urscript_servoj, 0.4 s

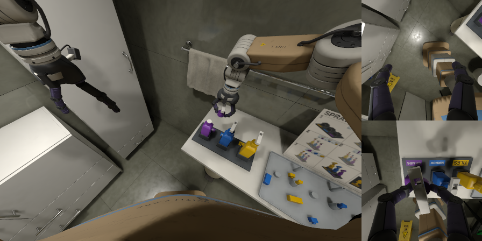R joints 101 12 -121 64 -69 21 -89, 490 -224 221, 1 -2 -100, -61 -79 1, 29, tips 0 -23 145, 0 23 146. L joints 145 31 -123 113 -71 41 -105, 343 257 426, 0 0 -100, 0 -100 0, 126, tips 0 75 146, 0 -74 147. Torso joints 626. Base. Camera 92 -2 688, 61 -2 -79, -3 -100 0
servoj([1.7686, 0.2159, -2.1146, 1.1233, -1.1965, 0.3604, -1.5580]) # right
rq_move(195) # right
set_thumb([0.000, -0.023, 0.145]) # right
set_index([0.000, 0.023, 0.146]) # right
servoj([2.5363, 0.5392, -2.1541, 1.9787, -1.2401, 0.7193, -1.8247]) # left
rq_move(0) # left
set_thumb([0.000, 0.075, 0.146]) # left
set_index([0.000, -0.074, 0.147]) # left
set_torso([0.626])
set_base([0.000, 0.000, 0.0000])

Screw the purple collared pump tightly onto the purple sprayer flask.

servoj([1.7196, 0.0744, -2.1283, 1.0805, -1.1427, 0.3451, -1.6219]) # right
rq_move(225) # right
set_thumb([0.000, -0.010, 0.141]) # right
set_index([0.000, 0.003, 0.139]) # right
servoj([2.5369, 0.5404, -2.1536, 1.9796, -1.2400, 0.7197, -1.8242]) # left
